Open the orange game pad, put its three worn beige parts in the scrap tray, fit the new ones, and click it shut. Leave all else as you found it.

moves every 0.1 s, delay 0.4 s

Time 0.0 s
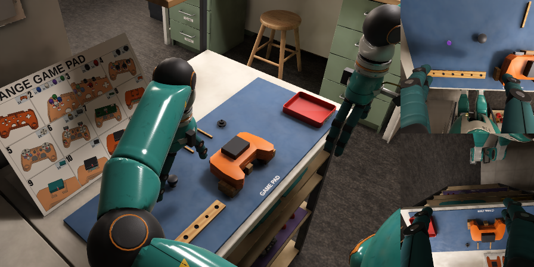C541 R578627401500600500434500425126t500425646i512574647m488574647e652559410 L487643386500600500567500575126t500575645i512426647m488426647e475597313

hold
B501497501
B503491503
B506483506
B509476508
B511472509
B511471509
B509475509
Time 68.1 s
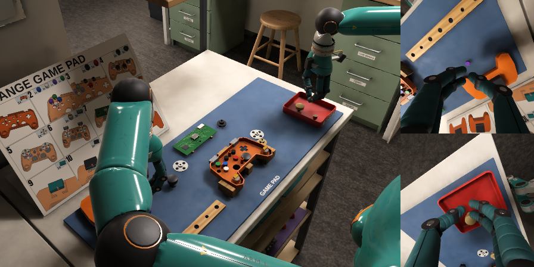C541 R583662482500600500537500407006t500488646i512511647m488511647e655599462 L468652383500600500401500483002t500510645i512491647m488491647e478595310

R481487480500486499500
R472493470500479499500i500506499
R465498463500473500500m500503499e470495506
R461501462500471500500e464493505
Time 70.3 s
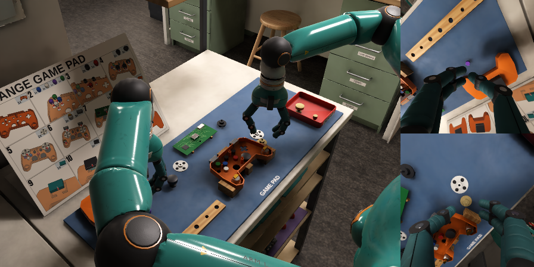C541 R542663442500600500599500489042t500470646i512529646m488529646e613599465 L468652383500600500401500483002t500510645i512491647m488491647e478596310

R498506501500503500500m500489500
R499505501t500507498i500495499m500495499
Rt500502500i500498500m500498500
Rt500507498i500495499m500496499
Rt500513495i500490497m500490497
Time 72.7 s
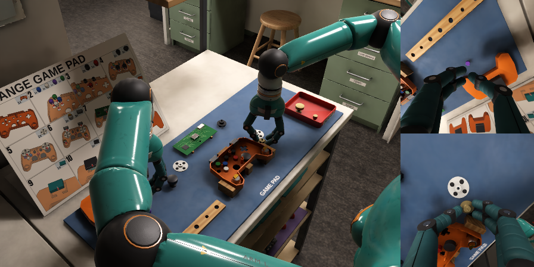C541 R541671442500600500599500486017t500482646i512517646m488516646e611601465 L468652383500600500401500483002t500510645i512491647m488491647e478595310

hold
Rt500505500m500496500
R501501500t500503499i500498499m500499500
Rt500506498i500496499m500497499
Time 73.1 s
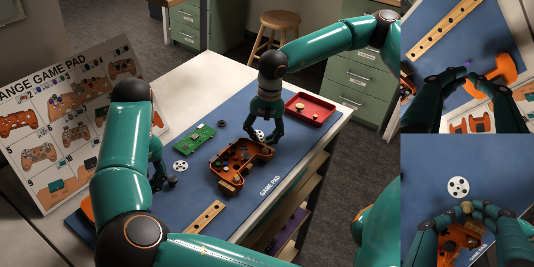C541 R541671442500600500599500486017t500482646i512516647m488516646e611601465 L468652383500600500401500483002t500510645i512491647m488491647e478595310

hold
Ri500496499
R500499500
R500495500
R500486500
R500475500t500503499
R501469502500501500500
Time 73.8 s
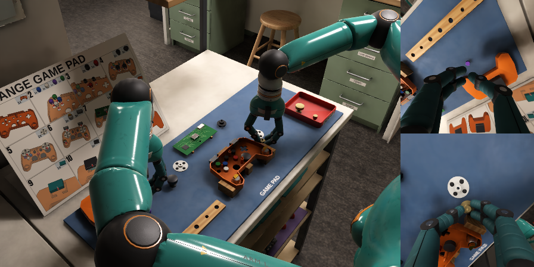C541 R541671442500600500599500486010t500487646i512514647m488513646e612601465 L468652383500600500401500483002t500510645i512491647m488491647e478595310

R505468505500502500500
R513474512500504500500
R522484521500506500500
R530493529500508500500e536497503
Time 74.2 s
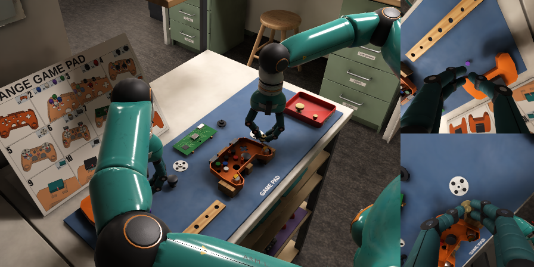C541 R542665442500600500599500486010t500487646i512514647m488513646e612599465 L468652383500600500401500483002t500510645i512491647m488491647e478595310

R536498534500510499500e541498502
R538499535500512499500
R538499535500512500500
R538499536500511500500
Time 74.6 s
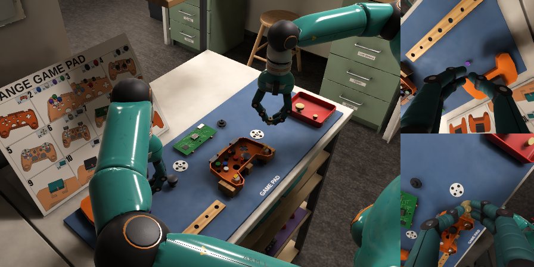C541 R547654447500600500598500480010t500487646i512514647m488513646e620595465 L468652383500600500401500483002t500510645i512491647m488491647e478595310

R537498537500511499500
R536500536501511499500
R534504533501510500500
R527511526500508500500
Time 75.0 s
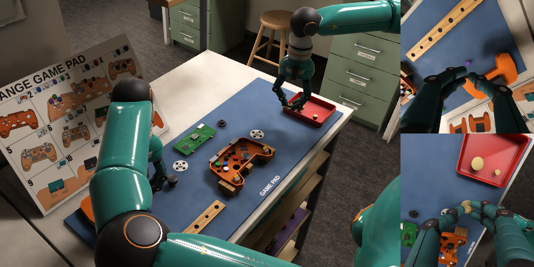C541 R563653462500600500593500464010t500487646i512514647m488513646e638595465 L468652383500600500401500483002t500510645i512491647m488491647e478595310

R516521516500505500500
R507524508
R502519503
R500511500500501500500
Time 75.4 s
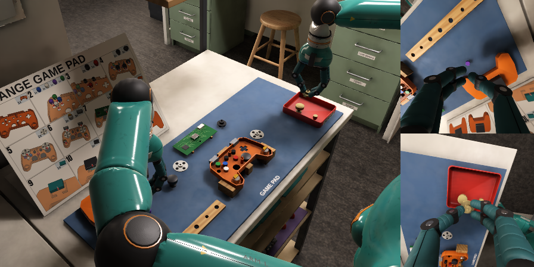C541 R579653477500600500586500449010t500487646i512514647m488513646e652597463 L468652383500600500401500483002t500510645i512491647m488491647e478595310

hold
hold
hold
hold
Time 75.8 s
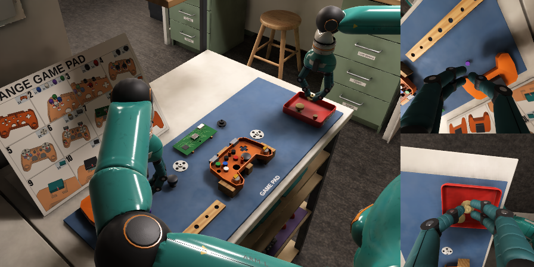C541 R584662482500600500584500446010t500487646i512514647m488513646e656599462 L468652383500600500401500483002t500510645i512491647m488491647e478595310

hold
R500505501
R500510501
R500513500
R500512500
R500508500
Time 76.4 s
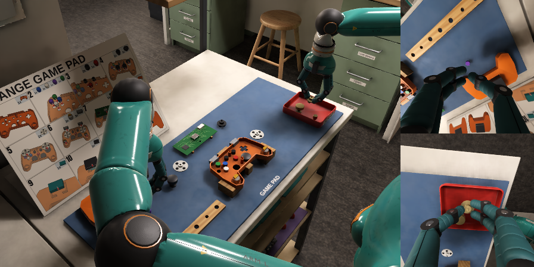C541 R584663482500600500583500445010t500487646i512514647m488513646e655599462 L468652383500600500401500483002t500510645i512491647m488491647e478595310

R500505500
R500503500
hold
hold
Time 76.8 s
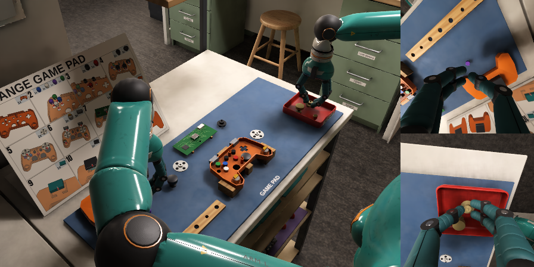C541 R584668482500600500583500445010t500487646i512514647m488513646e655600462 L468652383500600500401500483002t500510645i512491647m488491647e478595310

hold
Rt500501500i500497499m500499500 L500504500503500500500
Rt500499500i500499500m500499500 L499508500506500499500
Rt500498500i500502500m500502500 L499512499510500499500
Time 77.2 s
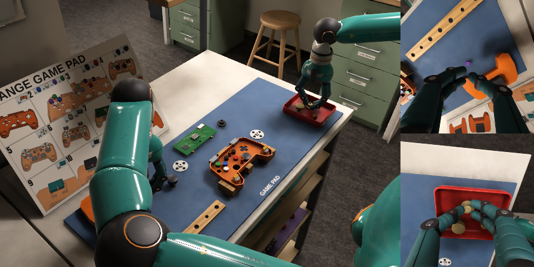C541 R584669482500600500583500445010t500487646i512514647m488513646e655600463 L468652383500600500401500483002t500510645i512491647m488491647e478595310

R500498500t500497500i500503500m500503500 L499515498512500499500
R500492500t500496500i500505500m500505500 L500515498510500499500
R500485500i500503500m500503500 L500513499508500499500
R499476501 L500510500
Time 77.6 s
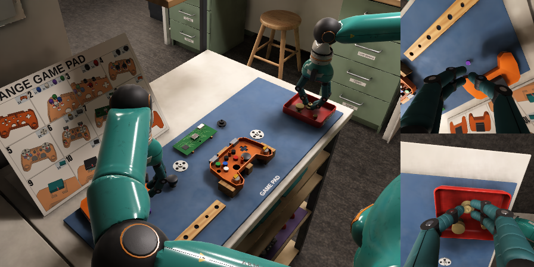C541 R584669482500600500583500445011t500486646i512514647m488513647e655600463 L468654384501600506401502483002t500510645i512491647m488491647e478596307

R496469502 L500509500
R487472502e486492502
R476481500
R464489500 L500500500
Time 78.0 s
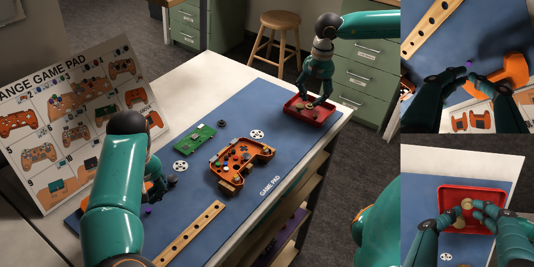C541 R584665482500600500584500445018t500482646i512518647m488517647e655600462 L468660383502598519401505484002t500510645i512491647m488491647e476600298

R456497500
R452500500
R450501501
R450500501
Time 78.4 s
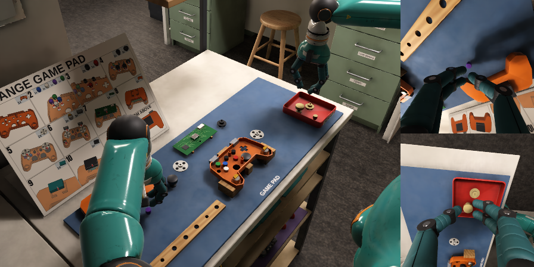C541 R576654483500600500583500445019t500481646i512518647m488517647e650597463 L468662383502598519401505484002t500510645i512491647m488491647e476602298

R450500501
R455500501e453500494
R462500501
R471498501
